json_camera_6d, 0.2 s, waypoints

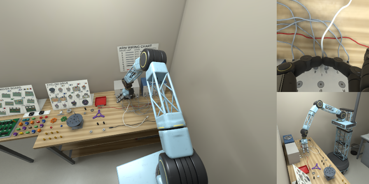R -108 73 1262, -5 62 78, -98 10 -14, 0, tips 0 -14 158, 30 115 165, 0 9 160, -30 116 164. Base. Camera 1074, 0 -70 -71
{"arm": {"position": [-0.108, 0.073, 1.262], "rotation": [0.165, 0.775, -0.609, -0.985, 0.099, -0.142], "gripper": 0.000, "thumb": [0.000, -0.014, 0.158], "index": [0.030, 0.115, 0.165], "middle": [0.000, 0.009, 0.160], "ring": [-0.030, 0.116, 0.164]}, "base": [0.000, 0.000, 0.000]}

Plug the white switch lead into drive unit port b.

{"arm": {"position": [-0.113, 0.056, 1.285], "rotation": [0.168, 0.782, -0.601, -0.984, 0.100, -0.144], "gripper": 0.000, "thumb": [0.000, -0.011, 0.156], "index": [0.030, 0.121, 0.160], "middle": [0.000, 0.004, 0.158], "ring": [-0.030, 0.121, 0.159]}, "base": [0.000, 0.000, 0.000]}
